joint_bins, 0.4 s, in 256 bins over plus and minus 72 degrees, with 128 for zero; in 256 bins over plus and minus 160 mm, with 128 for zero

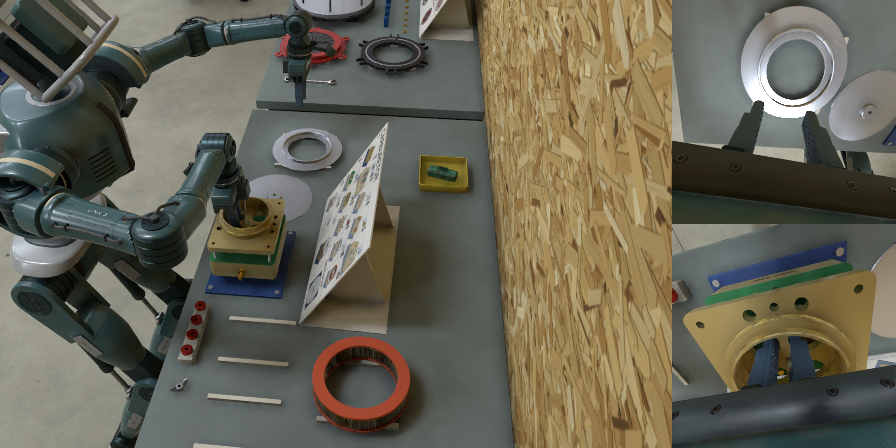R joints 94 20 -94 110 -92 86 88, 388 -18 955, 8 0 -100, -2 100 0, 14. L joints 60 70 -47 80 88 -101 8, 457 472 972, 0 -18 -98, 2 -98 18, 43. Torso joints 390. Base. Camera 769 -1126 2019, -10 72 -68, 99 12 -1

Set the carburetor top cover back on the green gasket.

128 128 128 128 127 128 128 1 128 128 128 128 128 128 128 101 128 128 128 128
